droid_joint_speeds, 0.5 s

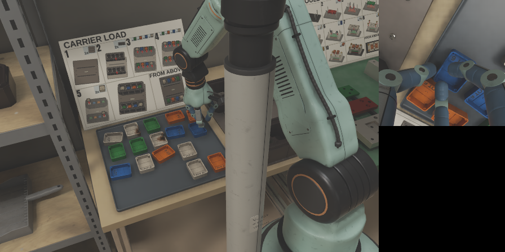R joints -10 28 107 -15 40 -69, 459 46 50, 0 -15 -99, -1 99 -15, 18, tips 0 -17 147, 15 8 146, -15 8 146. Torso joints 280. Base. Camera -282 371 744, 70 -26 -67, -37 -93 -2

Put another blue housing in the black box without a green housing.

[0.00, 0.04, 0.00, -0.01, -0.04, 0.01, 0.85, 0.000, -0.004, 0.002, 0.002, 0.002, 0.000, -0.002, 0.002, 0.000, 0.000, 0.000, 0.000, 0.000]
